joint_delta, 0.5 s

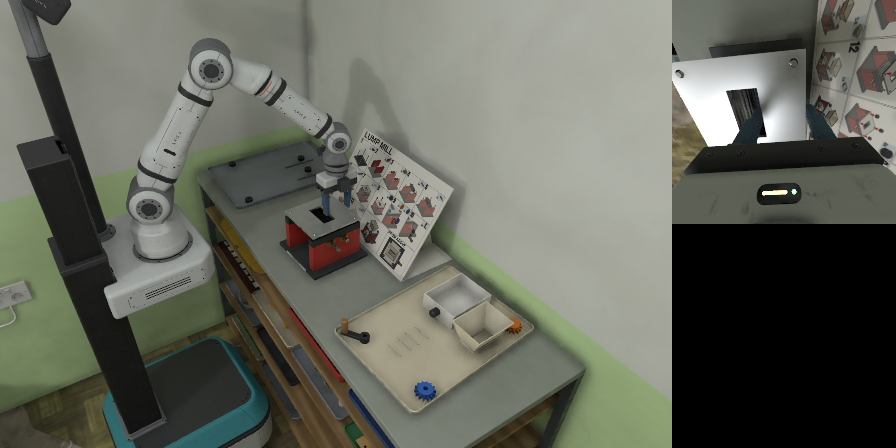R joints 23 25 107 0 47 -113, 524 -195 142, 0 0 -100, 100 1 0, 62. Torso joints 493. Base. Camera -183 -1237 1018, 45 66 -60, 83 -56 0

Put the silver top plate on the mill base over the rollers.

R499506499499498501490 B500500500
